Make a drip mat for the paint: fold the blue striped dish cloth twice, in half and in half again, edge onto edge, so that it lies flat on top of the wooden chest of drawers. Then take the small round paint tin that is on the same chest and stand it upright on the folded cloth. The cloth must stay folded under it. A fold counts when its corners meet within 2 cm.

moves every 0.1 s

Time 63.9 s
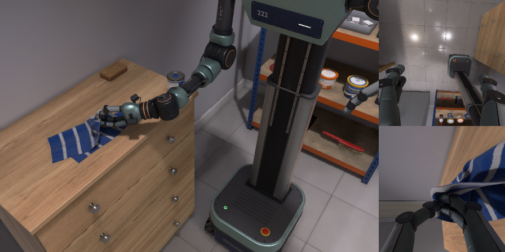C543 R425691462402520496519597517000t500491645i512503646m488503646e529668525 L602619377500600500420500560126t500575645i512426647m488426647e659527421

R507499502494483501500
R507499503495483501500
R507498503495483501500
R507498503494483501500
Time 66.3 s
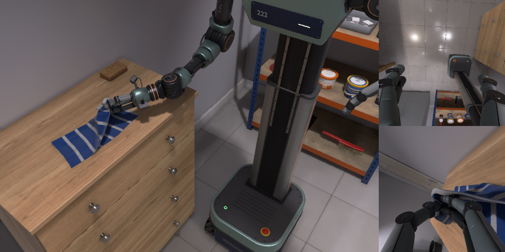C543 R430686471407511465491584553000t500491645i512503646m488503646e530666555 L602619376500600500420500560126t500575645i512426647m488426647e659527421

R500499500
hold
hold
hold
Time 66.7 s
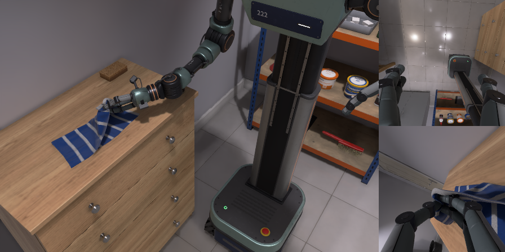C543 R430686470407511465491584553000t500491645i512503646m488503646e530666554 L602619376500600500420500560126t500575645i512426647m488426647e659527421

hold
R495498507506504502500
R490496514512507504500
R488498518513509504500
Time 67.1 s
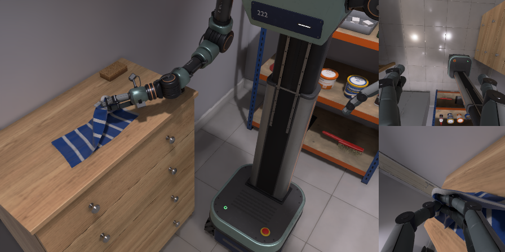C543 R427685474404511473491578563000t500491645i512503646m488503646e529666554 L602619376500600500420500560126t500575645i512426647m488426647e659527421

R489503519511510502500
R497511515505511500500
R505518511499511499500
R510520507496510499500
